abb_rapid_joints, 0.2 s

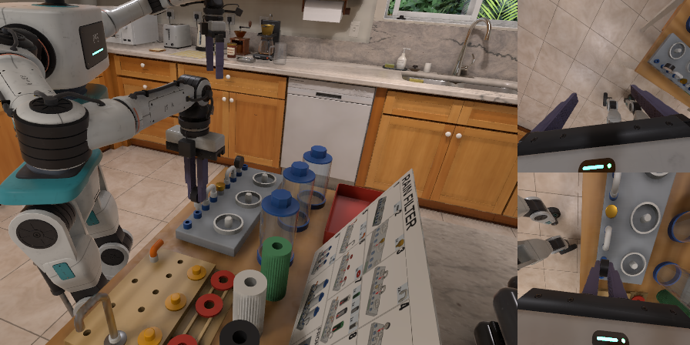R joints 72 59 -78 117 81 -91 -3, 399 -258 97, 0 0 -100, 86 -51 0, 17. L joints 118 48 -101 97 -71 98 -120, 460 253 295, 0 0 -100, 21 -98 0, 128. Torso joints 400. Base. Camera 422 -960 536, 16 87 -47, 99 -15 5
T_ROB_R: MoveAbsJ [72.2,59.5,-78.3,116.9,80.6,-90.6,-2.9], vmax, fine, tool0;
T_ROB_R: g_MoveTo 16.8;
T_ROB_L: MoveAbsJ [118.1,48.4,-100.9,96.7,-70.5,97.8,-120.1], vmax, fine, tool0;
T_ROB_L: g_MoveTo 128.0;
Set_torso [399.9];
Set_base [0.0,0.0,0.0];

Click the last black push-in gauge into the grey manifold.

T_ROB_R: MoveAbsJ [71.3,59.6,-78.6,116.8,79.8,-89.7,-3.1], vmax, fine, tool0;
T_ROB_R: g_MoveTo 0.0;
Set_base [0.1,0.0,0.0];
